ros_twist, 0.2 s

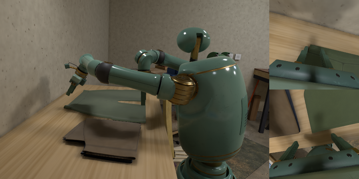R 338 157 921, -10 6 -99, 45 -89 -10, 110. L 763 266 901, 43 25 -87, 50 -87 0, 40. Base. Camera -102 980 1231, 50 -83 -27, -85 -53 6

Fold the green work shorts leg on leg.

right_twist: {linear: {x: 0.020, y: 0.016, z: -0.082}, angular: {x: -0.19, y: -0.29, z: 0.17}}
right_gripper: {position: 0.110}
left_twist: {linear: {x: 0.000, y: 0.000, z: 0.000}, angular: {x: 0.00, y: 0.00, z: 0.00}}
left_gripper: {position: 0.040}
cmd_vel: {linear: {x: 0.000, y: 0.000}, angular: {z: 0.00}}
